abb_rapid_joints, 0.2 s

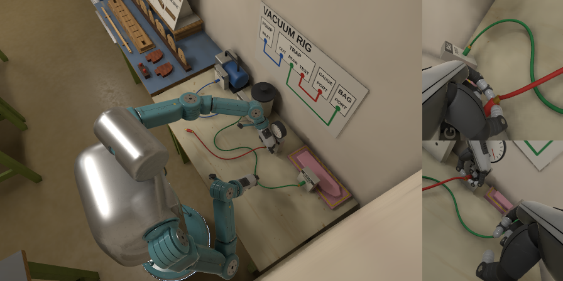R joints 29 21 -38 138 1 -107 42, 431 -127 93, 12 0 -99, 99 2 12, 14, tips 17 26 106, 17 68 108, 6 43 74. L joints 84 5 -86 38 109 -54 -71, 636 11 36, 18 1 -98, -4 100 0, 3, tips 19 -33 107, 19 -58 108, 7 -45 63. Torso joints 277. Base. Camera 172 -425 1179, 19 46 -87, 88 -48 -6
T_ROB_R: MoveAbsJ [29.4,20.6,-37.7,138.1,1.5,-106.7,41.9], vmax, fine, tool0;
T_ROB_R: g_MoveTo 14.3;
T_ROB_R: Set_thumb [16.8,26.4,106.0];
T_ROB_R: Set_index [17.1,67.9,107.6];
T_ROB_R: Set_middle [6.5,43.4,74.0];
T_ROB_L: MoveAbsJ [84.3,5.2,-85.7,37.7,109.3,-54.3,-70.6], vmax, fine, tool0;
T_ROB_L: g_MoveTo 3.4;
T_ROB_L: Set_thumb [18.8,-32.8,106.9];
T_ROB_L: Set_index [19.4,-57.8,108.1];
T_ROB_L: Set_middle [6.7,-44.5,62.9];
Set_torso [276.7];
Set_base [0.0,0.0,0.0];

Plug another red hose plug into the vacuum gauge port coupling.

T_ROB_R: MoveAbsJ [29.4,20.5,-37.7,138.0,1.5,-106.7,41.9], vmax, fine, tool0;
T_ROB_R: g_MoveTo 13.9;
T_ROB_R: Set_thumb [16.8,26.0,106.2];
T_ROB_R: Set_index [17.7,68.4,107.6];
T_ROB_R: Set_middle [6.5,43.3,73.4];
T_ROB_L: MoveAbsJ [84.3,4.3,-85.2,35.7,109.6,-54.8,-71.7], vmax, fine, tool0;
T_ROB_L: g_MoveTo 0.2;
T_ROB_L: Set_thumb [19.8,-41.7,101.9];
T_ROB_L: Set_index [20.4,-48.8,103.1];
T_ROB_L: Set_middle [6.7,-44.6,63.3];
